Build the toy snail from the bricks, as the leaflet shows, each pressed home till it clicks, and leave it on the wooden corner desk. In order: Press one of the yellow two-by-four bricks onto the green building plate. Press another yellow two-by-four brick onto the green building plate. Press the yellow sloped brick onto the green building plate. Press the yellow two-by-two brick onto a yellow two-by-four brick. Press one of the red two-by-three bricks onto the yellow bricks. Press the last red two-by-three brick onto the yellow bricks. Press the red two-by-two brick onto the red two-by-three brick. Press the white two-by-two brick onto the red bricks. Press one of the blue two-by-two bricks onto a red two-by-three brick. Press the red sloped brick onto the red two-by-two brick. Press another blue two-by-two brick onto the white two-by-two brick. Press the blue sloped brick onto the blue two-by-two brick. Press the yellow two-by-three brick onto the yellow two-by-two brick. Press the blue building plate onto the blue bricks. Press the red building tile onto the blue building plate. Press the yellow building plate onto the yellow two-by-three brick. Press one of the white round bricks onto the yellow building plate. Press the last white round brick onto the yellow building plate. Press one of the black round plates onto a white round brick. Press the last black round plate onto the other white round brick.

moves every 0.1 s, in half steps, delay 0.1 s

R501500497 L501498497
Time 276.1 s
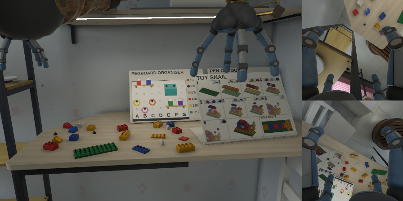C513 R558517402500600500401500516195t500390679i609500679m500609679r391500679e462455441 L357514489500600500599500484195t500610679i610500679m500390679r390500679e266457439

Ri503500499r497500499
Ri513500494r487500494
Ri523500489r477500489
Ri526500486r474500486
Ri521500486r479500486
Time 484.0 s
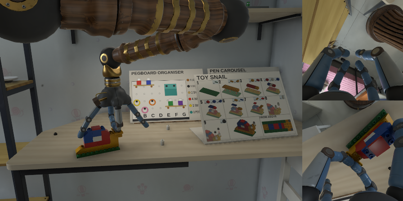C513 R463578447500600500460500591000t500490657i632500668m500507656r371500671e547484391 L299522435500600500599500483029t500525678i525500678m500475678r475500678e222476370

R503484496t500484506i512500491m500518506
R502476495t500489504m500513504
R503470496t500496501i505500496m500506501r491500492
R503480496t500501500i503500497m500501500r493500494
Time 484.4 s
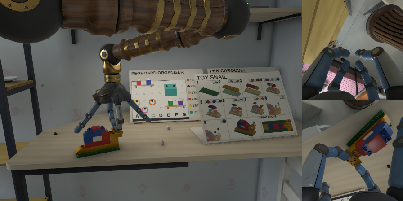C513 R463574447500600500460500592034t500473663i644500660m500526663r360500663e548482390 L299522435500600500599500483029t500525678i525500678m500475678r475500678e222476369

R501494497r495500496
Rm500499500r497500497
Rm500499500
hold
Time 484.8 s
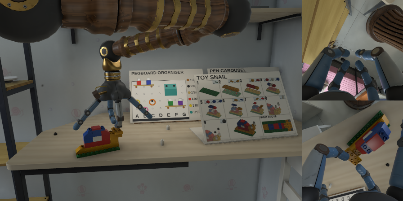C513 R463573447500600500460500592032t500474663i646500658m500526663r355500658e548481390 L299522435500600500599500483029t500525678i525500678m500475678r475500678e222476369

R501494497m500499500
R502488499
R513486500
R530488501500498500500
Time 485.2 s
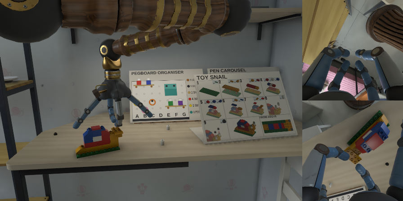C513 R464571447500600500460500591031t500474663i646500658m500526663r354500657e548480390 L299522435500600500599500483029t500525678i525500678m500475678r475500678e222476369

R555490501500496500500e518488466
R576494504500494500500e526488451
R592498504500494500500e527492443
R598502503500494500500e526496442
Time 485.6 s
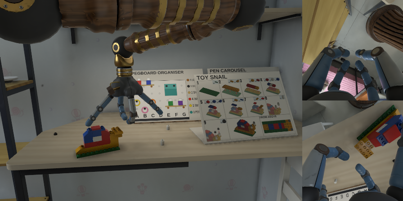C513 R477569449500600500456500590031t500474663i646500657m500525663r354500657e552478382 L299522435500600500599500483029t500525678i525500678m500475678r475500678e222476369

R600506503500492500500e524498442
R598516503500492500500e519504450
R590532505502494499500e515514459
R577546505502496499500
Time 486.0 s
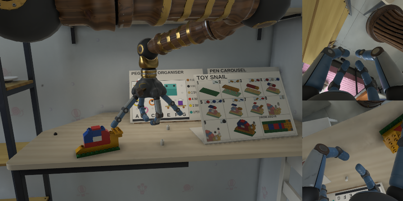C513 R496571449499600499452500587031t500474663i646500657m500525663r354500657e558478368 L300522435500600500599500483029t500525678i525500678m500475678r475500678e222476369

R553552502
R525552501501498497500
R509540500
R502524499
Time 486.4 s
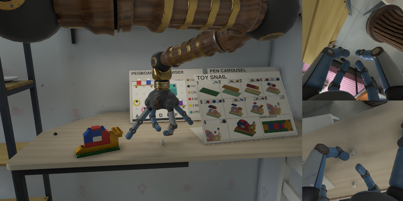C513 R509583451499600500449500586031t500474663i646500658m500525663r354500657e560484364 L300521435500600500599500483029t500525678i525500678m500475678r475500678e222476369

R498512496
hold
hold
hold
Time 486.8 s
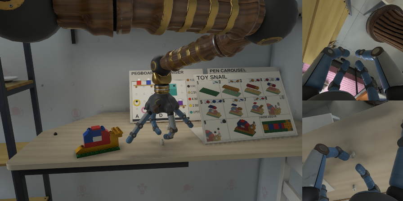C513 R509586451500600500449500586031t500474663i646500658m500525663r354500657e559487364 L300522435500600500599500483029t500525678i525500678m500475678r475500678e222476369

hold
hold
R499498498
hold
R499498498
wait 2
R499510494
R499520489
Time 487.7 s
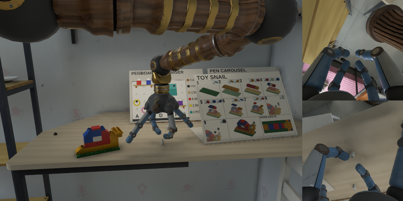C513 R509586451500600500449500586031t500474663i646500658m500525663r354500657e559486364 L300522435500600500599500483029t500525678i525500678m500475678r475500678e222476369

R501526493e499510503
R501526497
R499518498
R499510498
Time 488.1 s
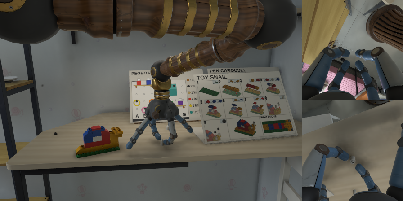C513 R509592450500600500449500586031t500474663i646500658m500525663r354500657e559489364 L300522435500600500599500483029t500525678i525500678m500475678r475500678e222476369

hold
hold
hold
Rt500505500m500495500
hold
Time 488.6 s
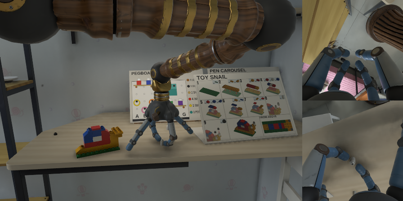C513 R509593450500600500449500586031t500475663i646500658m500525663r354500657e559490364 L300522435500600500599500483029t500525678i525500678m500475678r475500678e222476369

Rt500505500m500495500
Rt500505500m500495500
Rt500505500m500495500
Rt500505500m500495500
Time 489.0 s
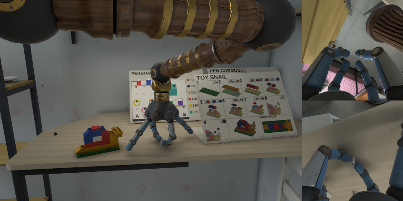C513 R509593450500600500449500586017t500482663i646500658m500519663r354500657e559490364 L300522435500600500599500483029t500525678i525500678m500475678r475500678e222476369

Rt500505500m500494500
Rt500502499m500497498
Rt500505495i495500504m500492493r505500504
Rt500508492i493500506m500487488r507500506
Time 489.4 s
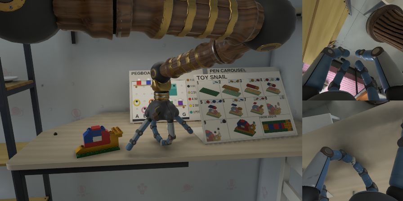C513 R509593450500600500449500586012t500485664i646500658m500516664r354500658e559490364 L300522435500600500599500483029t500525678i525500678m500475678r475500678e222476369

Rt500509493i492500506m500486489r508500506
Ri492500506r508500506
R499494498i492500506r508500506
R499486498i492500505r508500505
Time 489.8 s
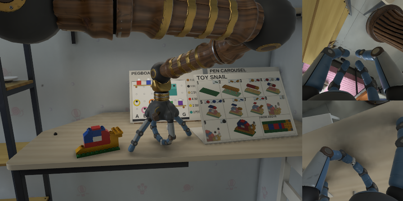C513 R509593450500600500449500586010t500486662i636500665m500515662r364500665e559490364 L300522435500600500599500483029t500525678i525500678m500475678r475500678e222476369

R499474498i492500505r508500505
R499460498i492500505r508500505
R491444500500496500500i492500505r508500505
R474428502500488500500i491500505r509500505e498456514
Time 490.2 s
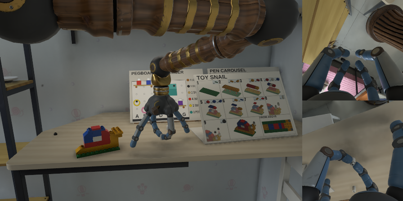C513 R508586450500600500449500586010t500486662i626500672m500515662r374500671e560487364 L300522435500600500599500483029t500525678i525500678m500475678r475500678e222476369

R450426503498478501500i492500504r509500504e490456530
R427440506498468501500e483468547
R408460509500462500500i496500502r504500502e477480561
R402474510500460500500e471488571
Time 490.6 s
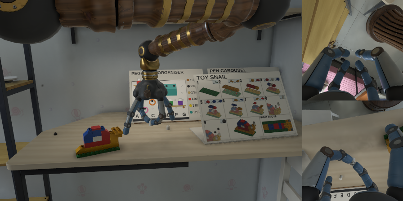C513 R495572451500600500433500574010t500486662i618500676m500515662r383500676e558478369 L300522435500600500599500483029t500525678i525500678m500475678r475500678e222476369

R399486509498458501500e467498575
R399494509499456503500e462504576
R407500507501460502500e461504572
R423504503500468500500e466510560
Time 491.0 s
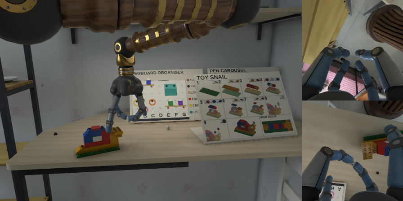C513 R473569454500600500412500548010t500486662i616500677m500515662r384500677e551477385 L299522435500600500599500483029t500525678i525500678m500475678r475500678e222476370

R451512501500480500500e475514542
R479518498501492502500
R498514496501498502500
hold
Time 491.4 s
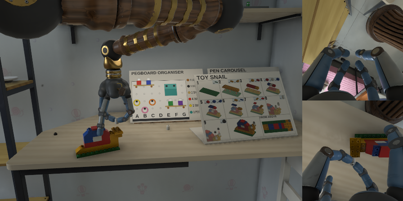C513 R463572455501600500407501537010t500486662i616500677m500515662r385500677e545478394 L299522435500600500599500483029t500525678i525500678m500475678r475500678e222476369

hold
L501498497
R499500498
hold
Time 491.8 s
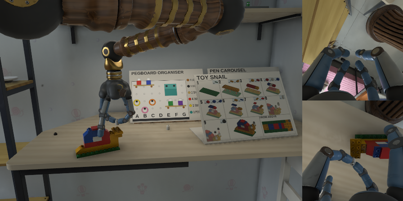C513 R464573454500600500407500537010t500486662i616500677m500515662r385500677e546479394 L299522435500600500599500483029t500525678i525500678m500475678r475500678e222476369

hold
R503500496
hold
hold
hold
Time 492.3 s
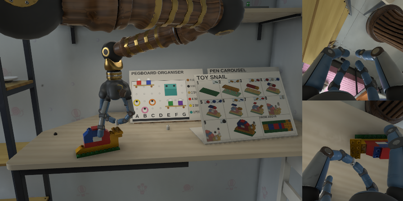C513 R464573454500600500407500537010t500486662i616500677m500515662r385500677e546479394 L299522435500600500599500483029t500525678i525500678m500475678r475500678e222476369

R500502496
R502504495
R503504496
R501502497
hold
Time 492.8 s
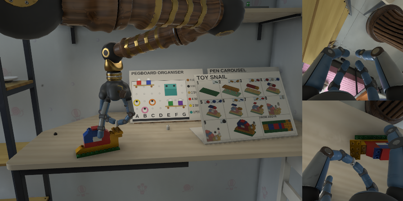C513 R464574454500600500407500537010t500486662i616500677m500515662r385500677e546480394 L299522435500600500599500483029t500525678i525500678m500475678r475500678e222476369

hold
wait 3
R503498496
hold
hold
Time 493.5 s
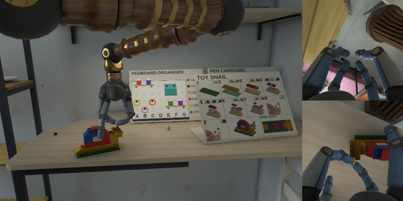C513 R464574454500600500407500537010t500486662i616500677m500515662r385500677e546480394 L299522435500600500599500483029t500525678i525500678m500475678r475500678e222476369

R502498499
hold
hold
R501502497
R499504498
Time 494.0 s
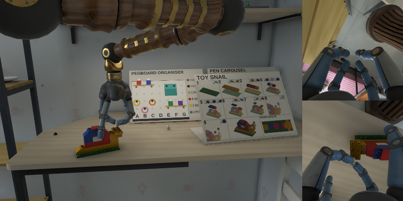C513 R464574454500600500407500537010t500486662i616500677m500515662r385500677e546480394 L299522435500600500599500483029t500525678i525500678m500475678r475500678e222476369

R499506498
R499506498t500509494m501487492
hold
R502500499
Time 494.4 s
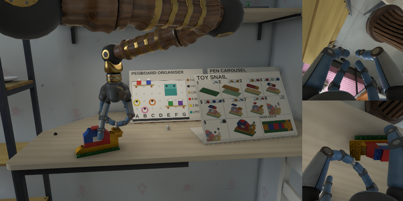C513 R463575454500600500407500537009t500486662i616500677m500515662r385500677e545481394 L299522435500600500599500483029t500525678i525500678m500475678r475500678e222476369

hold
hold
R501504497
R501508497
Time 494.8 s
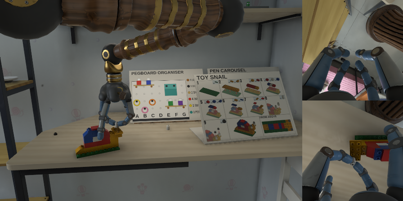C513 R464575454500600500407500537009t500486662i616500677m500515662r385500677e545481394 L299522435500600500599500483029t500525678i525500678m500475678r475500678e222476369

R501508497
R501506497
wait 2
R501502497t500506495m500490493
R501500497t500502499m500496498
R501498497t500499500m500501500
Rt500499500
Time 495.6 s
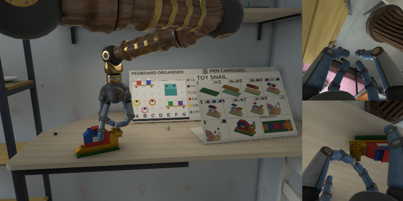C513 R463576454500600500407500537010t500485662i616500677m500515662r385500677e545482394 L299522435500600500599500483029t500525678i525500678m500475678r475500678e222476369

R501498497t500498500m500502500
Rm500502500
Rt500494500i506500497m500506500r494500497
Rt500492500i517500491m500507500r484500491
Ri523500486r480500488
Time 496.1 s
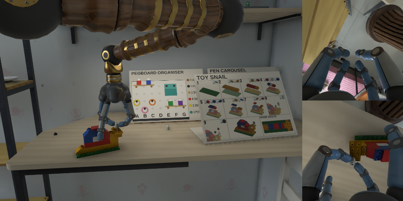C513 R463576454500600500407500537018t500482662i617500677m500519662r383500677e545482394 L299522435500600500599500483029t500525678i525500678m500475678r475500678e222476369

Rr480500487
R501496497i513500490r485500489
R501492497i508500493m500501500
R504484498i506500495r495500496
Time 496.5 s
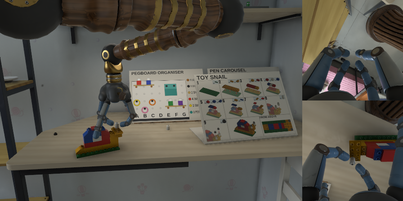C513 R463575454500600500407500537030t500475662i641500662m500525663r359500661e545481394 L299522435500600500599500483029t500525678i525500678m500475678r475500678e222476369

R507472501500502500500r497500498
R521470510500510500500
R544482529500522500500e506488490
R566492545500534500500e509492486
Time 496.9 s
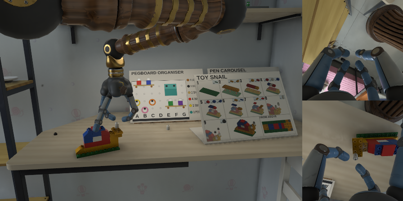C513 R467570456500600500409500542030t500475662i646500658m500525663r354500658e546479393 L299522435500600500599500483029t500525678i525500678m500475678r475500678e222476369

R576496551500540500500e509498486
R579498554500542500500e509506486
R581500557502542499500r500500499e504506494
R581500557502544499500e503508496
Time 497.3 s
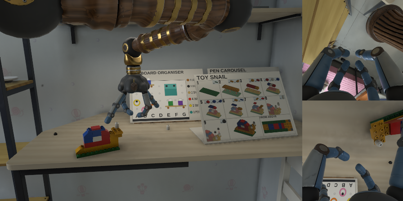C513 R483570468500600499426500568030t500475662i646500658m500525663r355500658e548478390 L300522435500600500599500483029t500525678i525500678m500475678r475500678e222476369

R581500557502544499500r499500499e496508506
R578504556502542499500e493508513
R578512559502542499500e490514516
R578520559502540499500e485518523
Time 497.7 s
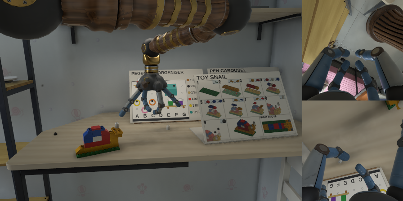C513 R501570482499600499453500588030t500475662i646500658m500525663r354500657e548480390 L299522435500600500599500483029t500525678i525500678m500475678r475500678e222476369

R574536552502538499500
R561546541503532496500
R540556525503522496500
R519550511502510499500
